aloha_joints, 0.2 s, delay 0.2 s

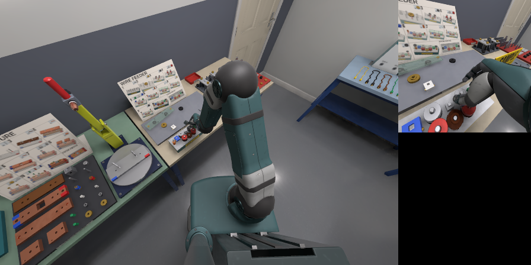R joints -21 35 131 -32 46, 525 220 105, 12 51 -85, 97 -24 0, 26, tips 15 19 124, 15 75 125, 6 44 74. Torso joints 716. Base. Head -2 57. Camera 10 171 804, 54 -1 -84, -3 -100 0
[-0.374, 0.603, 2.278, -0.563, 0.804, 0.27, 0.015, 0.019, 0.124, 0.015, 0.075, 0.125, 0.006, 0.044, 0.074, 0.716, 0.000, 0.000, 0.000, -0.027, 1.000]

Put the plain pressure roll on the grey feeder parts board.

[-0.368, 0.610, 2.284, -0.580, 0.806, 0.27, 0.015, 0.019, 0.124, 0.015, 0.075, 0.125, 0.006, 0.044, 0.074, 0.716, 0.000, 0.000, 0.000, -0.027, 1.000]
